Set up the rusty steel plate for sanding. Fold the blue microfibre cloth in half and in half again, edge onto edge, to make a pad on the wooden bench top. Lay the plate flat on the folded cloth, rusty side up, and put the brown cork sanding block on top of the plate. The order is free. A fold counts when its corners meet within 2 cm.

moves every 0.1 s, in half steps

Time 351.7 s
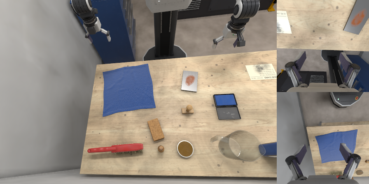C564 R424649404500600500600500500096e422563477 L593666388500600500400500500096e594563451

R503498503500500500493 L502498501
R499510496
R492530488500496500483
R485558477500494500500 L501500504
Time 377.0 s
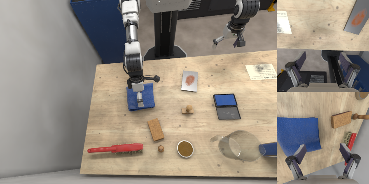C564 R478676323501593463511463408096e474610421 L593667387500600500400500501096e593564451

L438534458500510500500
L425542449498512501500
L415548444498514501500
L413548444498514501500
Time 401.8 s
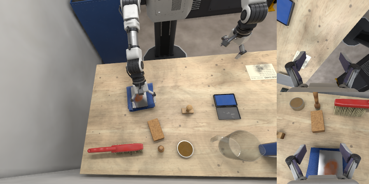C564 R483685318513577437402500479096e474617427 L599668381500600501450499587096e598583454

Re499538502 L499542502e498550494
Re499540502 L499538502e498548494
Re499538502 L501534502e501546496
Re498536501 L501530502e501540496
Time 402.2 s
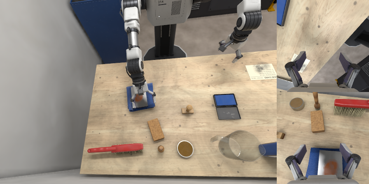C564 R483685317513577437402500479096e474622428 L599677381500600501450499587096e598591454

R501500504e499530498 L501524504e500534494
Re499526498 L499520504e500526494
L499514502e500520492
R499498502 L499508502e500514492
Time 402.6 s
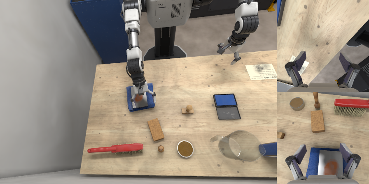C564 R483685318513577437402500479096e474625429 L599681381500600501450499587096e598595454

hold
hold
hold
R508502485491498496478
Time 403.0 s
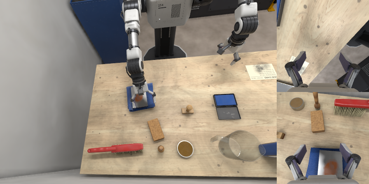C564 R483685317513577437402500479096e474625429 L599681381500600501450499587096e598596454

R517504466480496495460
R528508446469494492460
R533510436464494490460
R533508436464494490460
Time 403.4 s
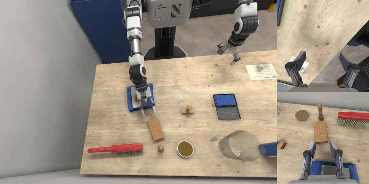C564 R488687308519565426403501476044e475633426 L599681381500600501450499587096e598596454

R529506444466494491460
R523504458471496494467
R515502473480496495500
R509500487489498497500
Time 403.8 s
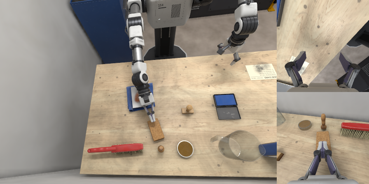C564 R492688298523550416404500473000e476644422 L599681381500600501450499587096e598596455

hold
hold
R500498506498500501500
hold
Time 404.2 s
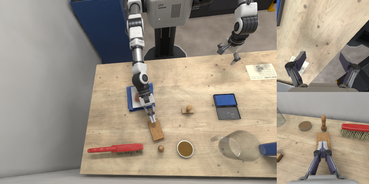C564 R493688297524548415404500473000e476645421 L599681381500600501450499587096e598596455

hold
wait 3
R498500509
hold
hold
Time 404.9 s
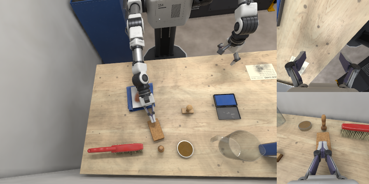C564 R493688298524548415404500473000e476645421 L599681381500600501450499587096e598596454

hold
R501516498
R501532489
R501540489
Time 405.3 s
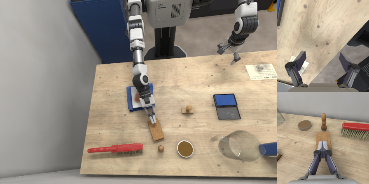C564 R493690297524548416404500473000e476649420 L599681381500600501450499587096e598596454

R499530496
R502516506
R506508513
R521508521504500501500
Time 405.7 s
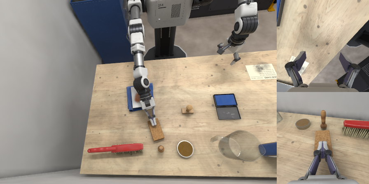C564 R494694295524547415404500473000e476654419 L599681382500600501450499587096e598596454

R536508529507498502500 L500500500
R548508536509498502500
R553508539511498503500
R554508543511498503500
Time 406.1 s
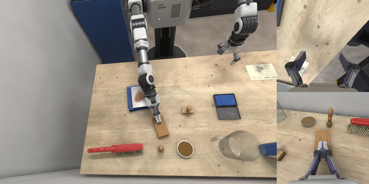C564 R501694300523551417404500473000e481646421 L599681381500600501450499587096e598596454

R552508543513498502500
R546506551513498502500
R540508557516496504500
R526508567518496505500
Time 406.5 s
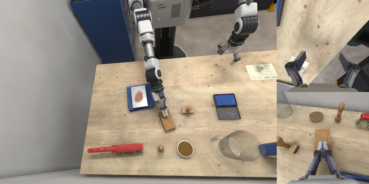C564 R510694308523557421404500472000e487637425 L599681381500600501450499587096e598596454

R517508574520496505500
R508508579521498506500
R505508580521496506500
R503508580521496506500
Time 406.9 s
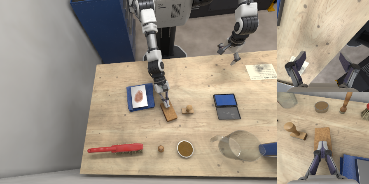C564 R513694321522567429405499470000e491625432 L599681381500600501450499587096e598596454

R502506579520496505500
R502500572520498505500
R505492559518498505540
R506482527516498504540
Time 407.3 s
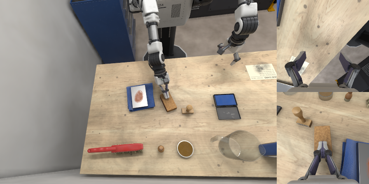C564 R514694334521575438405500468001e495617439 L599681381500600501450499587096e598596454

R507476496514498504540
R506486479514500504540
R504498478511500503540
R502502487507500502540
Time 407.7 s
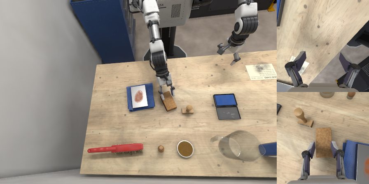C564 R515691332519581445405500468059e494620436 L599681381500600501450499587096e598596454

R499498498502500501538
R499498504
hold
hold
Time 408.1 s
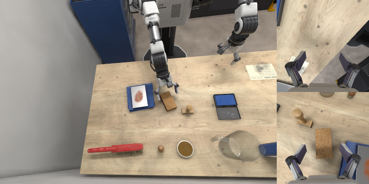C564 R515691331518582446405500468096e494621435 L599681381500600501450499587096e598596454

hold
hold
hold
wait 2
R498498501
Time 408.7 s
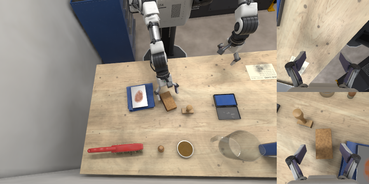C564 R515691331519582446405500468096e494622435 L599681381500600501450499587096e598596454

hold
R498498501
hold
hold
hold
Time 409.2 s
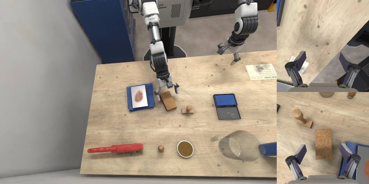C564 R515691331519582446405500468096e494622435 L599681381500600501450499587096e598596454

R496518495498498501487
R493536490498496501485
R493548490500496500500
R497540497
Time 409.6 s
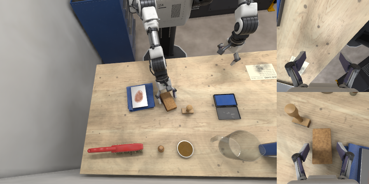C564 R515698328519582446406500466081e493626432 L599681381500600501450499587096e598596454

R499524502
hold
hold
R499496502499500498482
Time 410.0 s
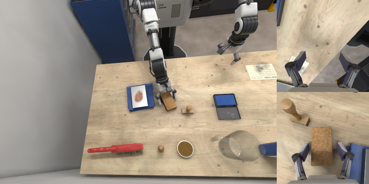C564 R515700329520582446406500466081e493627431 L599681381500600501450499587096e598596454

R499498502
hold
hold
hold
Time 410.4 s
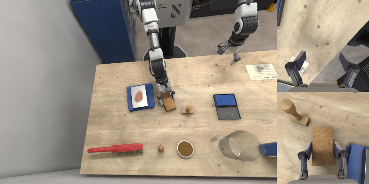C564 R515700328520582446406501466063e493627431 L599681381500600501450499587096e598596454

R499498502500500500483
hold
hold
hold
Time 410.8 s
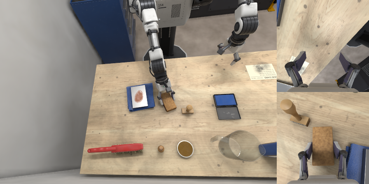C564 R515700328520582446406501466061e493627431 L599681381500600501450499587096e598596454

R499490504
R499472504
R499454502
R499444502
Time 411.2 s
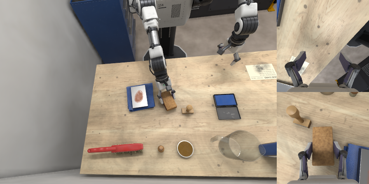C564 R515695328520582446406501466061e493625432 L599681381500600501450499587096e598596454

R499448502
R499458502
R499476502
R499488502
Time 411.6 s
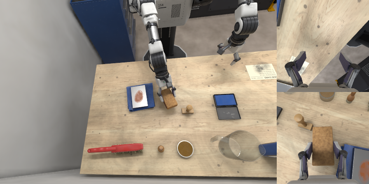C564 R515688328520582446406501466061e492623434 L599681381500600501450499587096e598596454

hold
hold
R472484510498502501500
R442474517498506501500
R409468524500510500500
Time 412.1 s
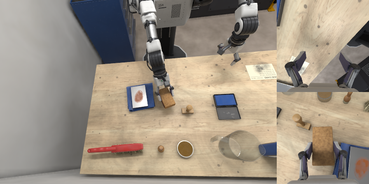C564 R510685329519581445406500467061e490619436 L599682381500600501450499587096e598596454

R389476528502514499500
R377486529502516499500
R377496529501516502500
R384506530501516502500
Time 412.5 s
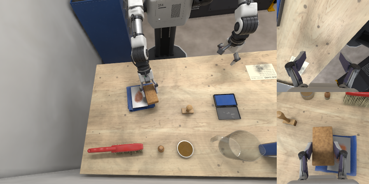C564 R488683334515581444403501476061e478611440 L599681381500600501450499587096e598596454

R398514528501514502500
R429532521501510502500
R460544512501506502500
R485548504
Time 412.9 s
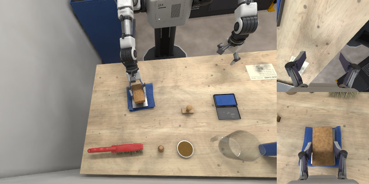C564 R473688338510582443402501483061e468609441 L599681381500600501450499587096e598596454

R497536503
R499520504
hold
hold
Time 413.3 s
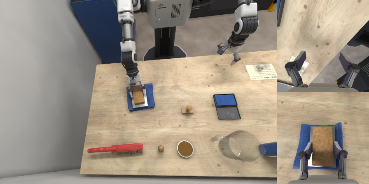C564 R472693338510582443401500483061e468611439 L599681381500600501450499587096e598596454

hold
hold
hold
R500498500500500500510
hold
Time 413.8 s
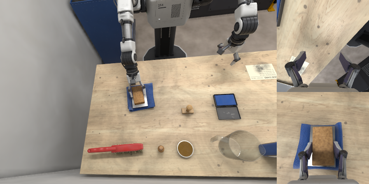C564 R472693338510582443401500483061e468611439 L599681381500600501450499587096e598596454

hold
hold
R501498504498500501525
hold
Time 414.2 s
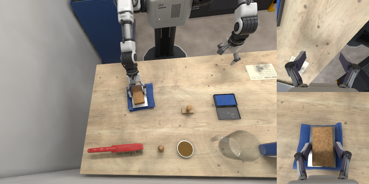C564 R472693338510582443401500483082e468611439 L599681381500600501450499587096e598596454

hold
hold
R501494502
R499476502
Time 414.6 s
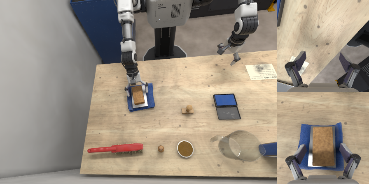C564 R472693338510582443401500483096e468611439 L599681381500600501450499587096e598596454

R499454504
R498432509
R501422518
R499414534
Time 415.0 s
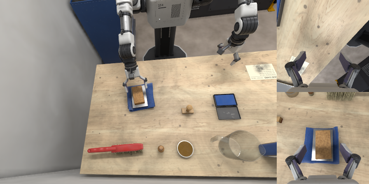C564 R472680340510581443401500483096e468606444 L599681381500600501450499587096e598596454

R499414546
R499424548
R500438544
R499454534502500499500
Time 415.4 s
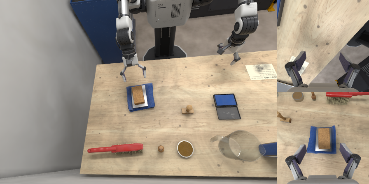C564 R472666349510581443401500483096e468596454 L599681381500600501450499587096e598596454

R499468525
R500484515
hold
hold
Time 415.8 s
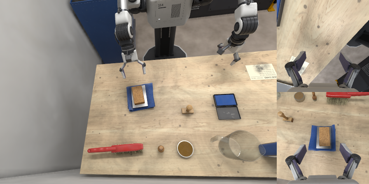C564 R472663351510582443401500483096e468594457 L599681381500600501450499587096e598596454

hold
hold
hold
R501498502
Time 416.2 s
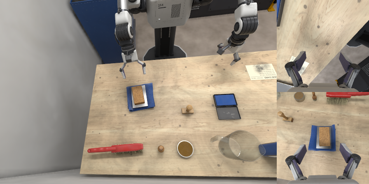C564 R472663351510582443401500483096e468594457 L599681381500600501450499587096e598596454

hold
hold
hold
hold
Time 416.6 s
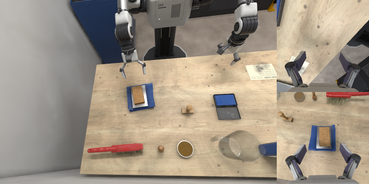C564 R472663351510582443401500483096e468594457 L599681381500600501450499587096e598596454

done
